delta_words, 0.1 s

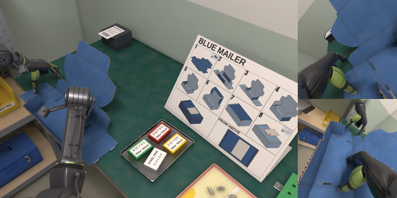R -263 690 617, 1 100 1, -45 -1 89, 83, tips 15 -4 124, 23 98 127, 6 90 124, -10 41 61, -22 40 54. L -421 669 802, 3 100 3, -66 4 -75, 96, tips 15 10 124, 24 -103 125, 6 -103 125, -10 -41 66, -21 -39 60. Base. Camera 1506, 0 69 73, 100 0 0

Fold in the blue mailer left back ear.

R right 1 down 20 near 4 tipnear 1 close 3t500506501i500502499m500504501r500500500l500501500 L right 4 down 1 near 4 cw 1t500500500i500500500m500500500r500500499l500500500 B500500500
